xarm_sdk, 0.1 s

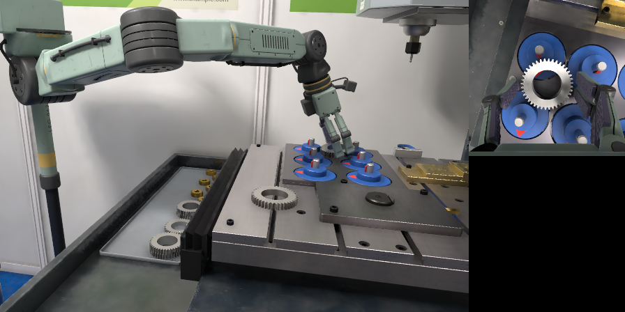R 898 137 887, 39 14 -91, 26 -97 -4, 89. Base. Camera 774 -747 1111, -14 95 -29, 99 16 4
arm.set_servo_cartesian([898.3, 137.3, 887.0, -177.3, -24.5, 13.8])
arm.set_gripper_position(628)
base.move(0.0, 0.0, 0.0)

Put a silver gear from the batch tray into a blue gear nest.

arm.set_servo_cartesian([898.2, 137.4, 887.1, -177.3, -24.5, 13.8])
arm.set_gripper_position(487)
